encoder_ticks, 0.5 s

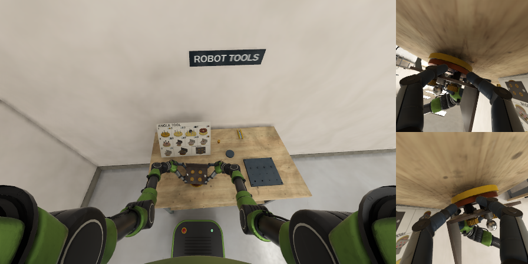R joints 3 6 53 75 -42 149, 492 -57 53, -7 81 -58, -99 0 13, 60, tips 0 -18 146, 12 34 147, -12 86 141. L joints 8 9 51 72 -48 149, 495 88 53, -11 -81 -58, 99 -3 -15, 59, tips 0 17 145, 12 -34 146, -12 -85 142. Torso joints 844. Base. Head 0 52. Camera 112 0 1023, 62 0 -79, 0 -100 0
2082,2121,2655,2901,1565,3749,60,0,-18,146,12,34,147,-12,86,141,2136,2147,2626,2866,1503,3739,59,0,17,145,12,-34,146,-12,-85,142,844,0,0,2048,2049,2635

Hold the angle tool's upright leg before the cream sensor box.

2071,2129,2628,2917,1583,3738,65,0,-17,146,12,45,147,-12,84,141,2125,2151,2606,2882,1522,3733,60,0,17,146,12,-34,147,-12,-84,141,845,0,0,2048,2048,2635
